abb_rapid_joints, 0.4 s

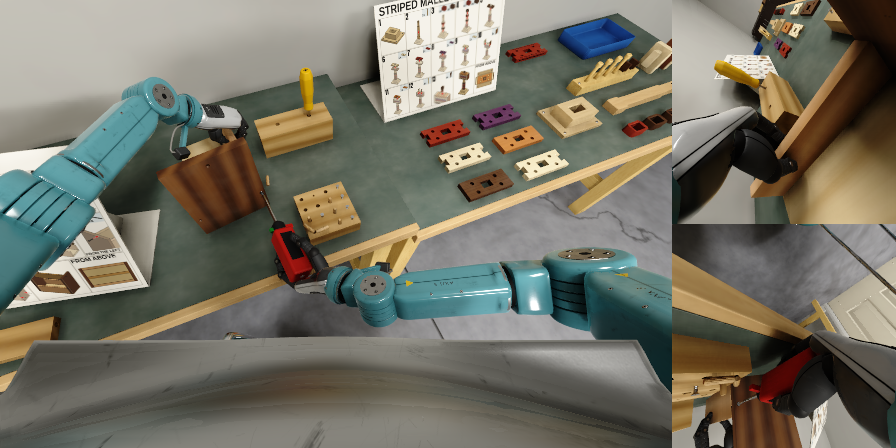R joints 41 22 -101 100 -32 -31 -52, 357 91 852, 84 54 -1, -38 59 -71, 36, tips 4 22 123, 21 69 125, 6 76 126. L joints 55 26 -46 48 73 -48 -65, 639 259 863, 25 14 -96, -52 86 -1, 11, tips 14 -35 124, 21 -60 125, 6 -61 125. Torso joints 372. Base. Head 0 62. Camera 111 0 1409, 47 0 -88, 0 -100 0
T_ROB_R: MoveAbsJ [41.4,22.1,-100.6,100.3,-31.7,-30.8,-52.3], vmax, fine, tool0;
T_ROB_R: g_MoveTo 35.6;
T_ROB_R: Set_thumb [4.0,22.3,122.6];
T_ROB_R: Set_index [21.2,69.4,125.0];
T_ROB_R: Set_middle [5.6,76.2,125.6];
T_ROB_L: MoveAbsJ [54.9,26.5,-45.8,48.3,73.0,-47.9,-64.6], vmax, fine, tool0;
T_ROB_L: g_MoveTo 11.2;
T_ROB_L: Set_thumb [13.6,-34.6,123.7];
T_ROB_L: Set_index [20.7,-60.4,125.2];
T_ROB_L: Set_middle [6.1,-61.1,125.3];
Set_torso [372.3];
Set_base [0.0,0.0,0.0];
Set_head [-0.1,61.9];

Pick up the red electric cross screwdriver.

T_ROB_R: MoveAbsJ [41.8,21.6,-99.8,99.3,-31.6,-29.9,-51.6], vmax, fine, tool0;
T_ROB_R: g_MoveTo 20.6;
T_ROB_R: Set_thumb [18.3,56.8,111.3];
T_ROB_R: Set_index [19.9,47.4,118.0];
T_ROB_R: Set_middle [4.7,60.3,121.4];
T_ROB_L: MoveAbsJ [54.5,26.5,-46.1,49.1,73.1,-48.5,-64.1], vmax, fine, tool0;
T_ROB_L: g_MoveTo 0.4;
T_ROB_L: Set_thumb [22.0,-77.5,97.8];
T_ROB_L: Set_index [19.6,-30.3,109.3];
T_ROB_L: Set_middle [5.2,-44.0,117.1];
Set_base [0.1,0.0,0.0];
